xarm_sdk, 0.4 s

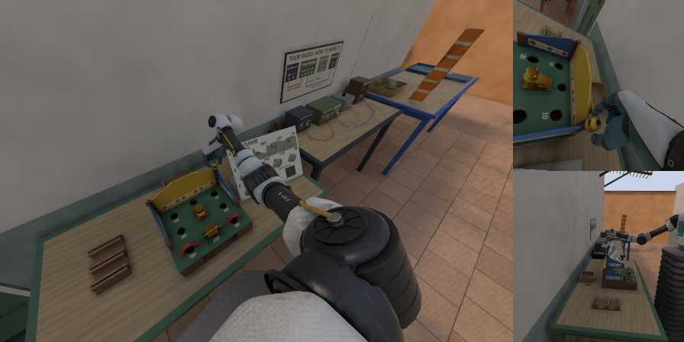R 609 -348 216, 0 -1 -100, 66 75 -1, 17, tips 8 25 125, 25 67 126, 7 45 69, -10 42 62, -22 41 56. Base. Head -46 46. Camera 49 -63 784, 48 -50 -72, -72 -70 0
arm.set_servo_cartesian([608.7, -348.3, 215.8, -179.7, 0.3, 138.4])
arm.set_gripper_position(148)
arm.move_thumb(7.6, 24.6, 125.2)
arm.move_index(25.2, 67.1, 126.0)
arm.move_middle(6.5, 45.4, 69.2)
arm.move_ring(-10.1, 41.8, 62.0)
arm.move_little(-21.8, 41.1, 55.8)
base.move(0.0, 0.0, 0.0)
head.move(-45.8, 45.9)

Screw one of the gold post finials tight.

arm.set_servo_cartesian([609.0, -348.1, 215.9, -179.7, 0.3, 138.4])
arm.set_gripper_position(3)
arm.move_thumb(7.5, 41.3, 123.8)
arm.move_index(26.1, 50.4, 123.1)
arm.move_middle(6.5, 45.3, 68.4)
arm.move_ring(-10.2, 41.8, 61.7)
arm.move_little(-21.2, 41.1, 55.1)
